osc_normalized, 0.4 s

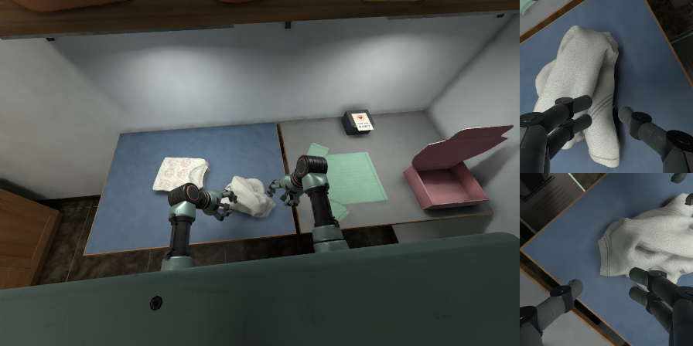R 414 -119 887, 0 32 -95, 65 72 25, 50, tips 0 -34 145, 12 33 146, -12 33 146. L 410 78 860, 13 -49 -86, -87 37 -34, 28, tips 0 22 144, 12 -23 146, -12 -23 146. Base. Camera 118 -7 1630, 49 -5 -87, -11 -99 0

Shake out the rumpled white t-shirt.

[0.000, 0.000, 0.000, 0.000, 0.000, 0.000, 0.21, 0.000, 0.000, 0.000, 0.000, 0.000, 0.000, 0.000, 0.000, 0.000, -0.002, -0.027, -0.077, -0.016, -0.127, -0.020, 0.50, 0.000, 0.000, 0.000, 0.000, 0.000, 0.000, 0.000, 0.000, 0.000, 0.000, 0.000, 0.000]
